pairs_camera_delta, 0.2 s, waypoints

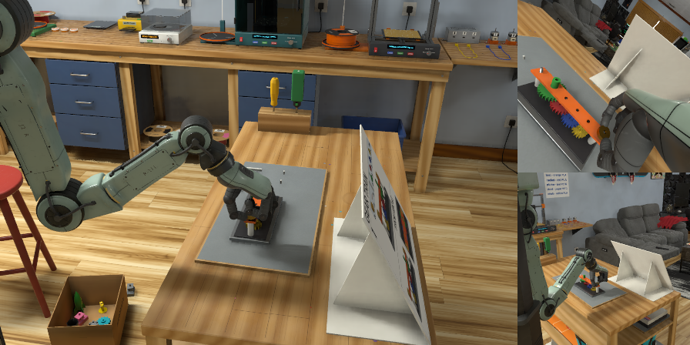R -17 114 1216, -2 88 47, 100 1 2, 7, tips 15 37 129, 29 72 131, 8 54 84, -13 50 75. Base. Camera 740, 1 -88 -47

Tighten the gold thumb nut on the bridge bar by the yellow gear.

position x=+0 y=+0 z=+0 rotation rx=+0.0 ry=+0.0 rz=+0.0 grip=-7 thumb thumb_x=+9 thumb_y=+4 thumb_z=-2 index index_x=-4 index_y=-4 index_z=-2 middle middle_x=+0 middle_y=+0 middle_z=-1 ring ring_x=+0 ring_y=+0 ring_z=+0 | base forward=+0 left=+0 turn_left=+0.0
